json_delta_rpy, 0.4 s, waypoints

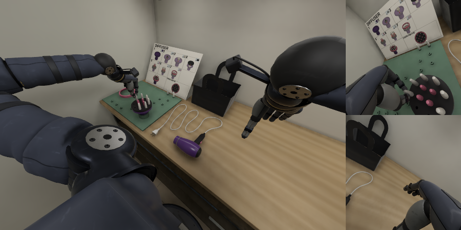R 435 76 235, 0 0 -100, 100 0 0, 96, tips 15 -12 123, 21 106 124, 4 106 125, -13 107 122, -28 104 102. L 289 586 138, 0 0 -100, -82 -57 0, 0, tips 15 -37 124, 16 -57 125, 7 -45 63, -10 -43 56, -22 -42 51. Base. Head 49 44. Camera 103 62 492, 47 54 -70, 76 -65 0

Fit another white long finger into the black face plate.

{"right": {"position": {"x": 0.2, "y": 0.3, "z": -0.1}}, "left": {"position": {"x": -0.3, "y": -0.1, "z": -4.2}, "thumb": {"thumb_x": 2.0, "thumb_y": -11.0, "thumb_z": -3.5}, "index": {"index_x": 2.0, "index_y": 10.5, "index_z": -3.5}, "ring": {"ring_x": -0.2, "ring_y": -0.3, "ring_z": -0.1}, "little": {"little_x": 0.5, "little_y": 0.0, "little_z": -0.1}}, "base": {"forward": 0.2, "left": 0.0, "turn_left": 0.0}}
